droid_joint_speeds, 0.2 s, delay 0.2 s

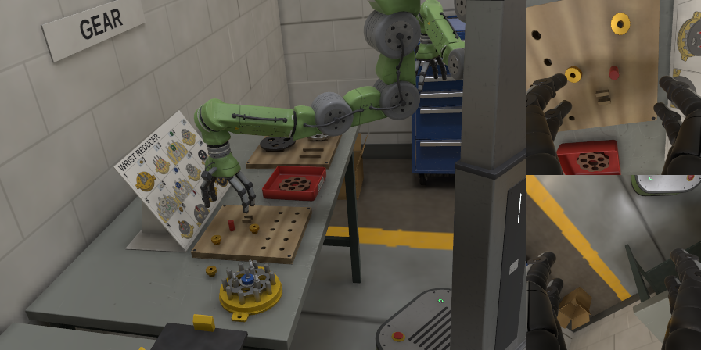R joints 31 -38 94 62 105 165 -16, 376 -370 145, 0 0 -100, 0 100 0, 126, tips 18 -74 147, 18 74 147, -18 74 147, -18 -74 147. L joints 58 -2 74 33 131 133 -82, 332 597 86, 0 0 -100, 91 41 0, 106, tips 19 61 147, 18 -61 147, -18 -61 146, -18 61 147. Torso joints 763. Base. Camera -744 1219 761, 74 -51 -44, -62 -77 -14

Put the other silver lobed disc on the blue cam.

[0.00, -0.01, 0.01, 0.01, 0.00, 0.00, 0.00, 0.00, 0.000, 0.000, 0.000, 0.000, 0.000, 0.000, 0.000, 0.000, 0.000, 0.000, 0.000, 0.000, -0.47, -0.51, 0.12, 0.53, -0.14, 0.23, 0.96, 0.17, 0.000, 0.000, 0.000, 0.000, 0.000, 0.000, 0.000, 0.000, 0.000, 0.000, 0.000, 0.000, 0.000, 0.000, 0.000, 0.00]
